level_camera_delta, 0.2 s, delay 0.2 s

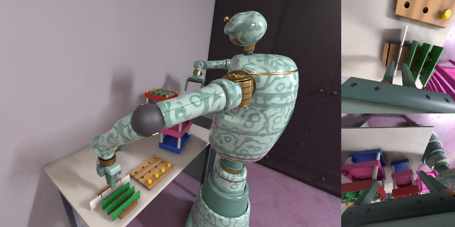R 189 375 1247, -22 87 -45, 90 0 -44, 110. L -239 599 537, 0 100 0, 78 0 -62, 20. Base. Camera 679, 2 42 91, 100 -4 0

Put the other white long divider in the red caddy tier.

R500500500 L499535500499499501500 B500500500
